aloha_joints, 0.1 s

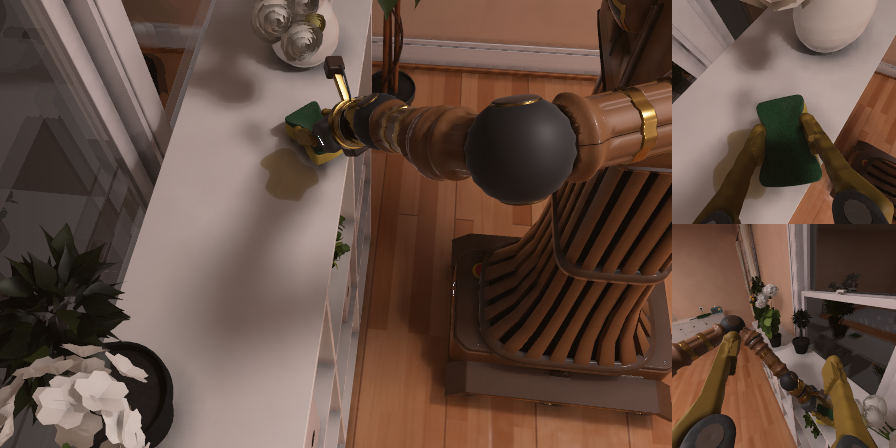R joints 128 48 79 134 30 16 112, 385 21 746, 41 91 -7, 84 -41 -36, 100. L joints 105 31 42 100 25 13 84, 568 103 338, 52 -50 -70, -69 -72 0, 39. Torso joints 481. Camera 416 760 1141, 10 -51 -85, -99 -13 -4
[1.826, 0.547, 0.739, 1.745, 0.432, 0.227, 1.462, 0.39, 2.237, 0.846, 1.374, 2.340, 0.521, 0.283, 1.951, 1.00, 0.481]

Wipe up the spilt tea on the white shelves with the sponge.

[1.808, 0.549, 0.741, 1.721, 0.424, 0.212, 1.457, 0.37, 2.236, 0.845, 1.373, 2.339, 0.521, 0.283, 1.951, 1.00, 0.481]
